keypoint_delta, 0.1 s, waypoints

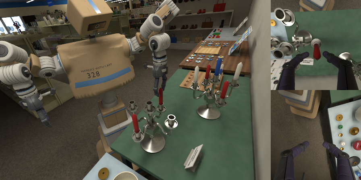R -440 377 418, 0 100 0, 63 0 -77, 38, tips 0 -28 146, 0 27 147. L 82 364 550, -1 100 0, 56 1 83, 38, tips 0 28 145, 0 -27 147. Base. Camera 637, -6 53 85, 99 12 0

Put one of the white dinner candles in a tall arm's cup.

R499500500501500500501500500t500500500i500500499 L501463502502501504497501497t500500500i500499500 B500500500
